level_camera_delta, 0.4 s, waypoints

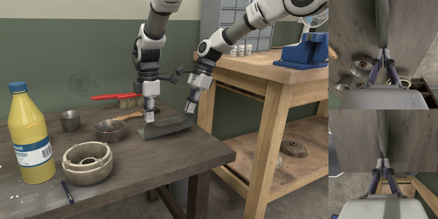R 95 295 750, -30 94 -17, -47 1 89, 1. L -49 297 674, 0 100 0, 42 0 -91, 2. Camera 386, 0 37 93, 100 0 0

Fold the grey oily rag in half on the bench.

R480519540503555502499 L480518540504445501502
